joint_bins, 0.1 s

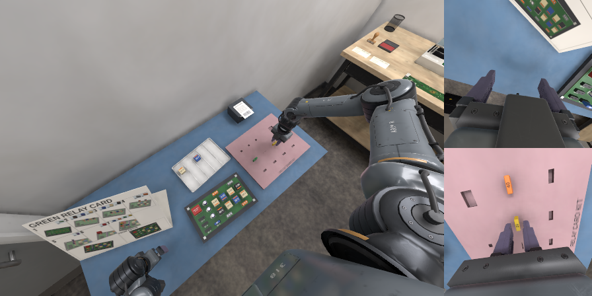R joints 72 70 -121 79 -42 2 11, 364 -555 914, 0 0 -100, -100 -2 0, 24. L joints -27 5 -5 125 14 -98 2, 276 250 960, 0 0 -100, 17 -99 0, 94. Torso joints 626. Base. Camera 209 -38 1738, 34 -27 -90, -61 -79 0

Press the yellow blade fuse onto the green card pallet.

126 126 128 126 130 129 128 65 128 128 128 128 128 128 128 255 128 128 128 128
